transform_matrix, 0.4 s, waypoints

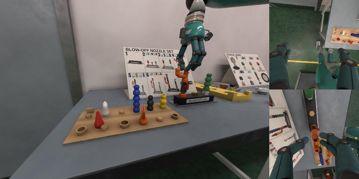R 489 -325 158, -5 7 -100, -99 9 5, 28, tips 0 -23 145, 12 22 146, -12 23 146. L 464 245 338, 0 0 -100, 0 -100 0, 126, tips 0 75 145, 12 -74 147, -12 -74 147. Base. Head -16 15. Camera 189 -25 163, 93 -26 -26, -27 -96 0
right matrix: -0.094 -0.994 -0.047 0.489 -0.994 0.091 0.067 -0.325 -0.062 0.053 -0.997 0.158; gripper: 0.028; thumb: 0.000 -0.023 0.145; index: 0.012 0.022 0.146; middle: -0.012 0.023 0.146
left matrix: 1.000 0.001 -0.001 0.464 0.001 -1.000 0.001 0.245 -0.001 -0.001 -1.000 0.338; gripper: 0.126; thumb: 0.000 0.075 0.145; index: 0.012 -0.074 0.147; middle: -0.012 -0.074 0.147
base: 0.000 0.000 0.000
head: -0.273 0.261

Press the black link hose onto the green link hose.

right matrix: -0.241 -0.970 -0.036 0.479 -0.970 0.239 0.048 -0.268 -0.038 0.046 -0.998 0.180; gripper: 0.035; thumb: 0.000 -0.026 0.145; index: 0.012 0.026 0.147; middle: -0.012 0.026 0.146
left matrix: 1.000 0.001 0.000 0.464 0.001 -1.000 0.000 0.245 0.000 0.000 -1.000 0.338
head: -0.272 0.254
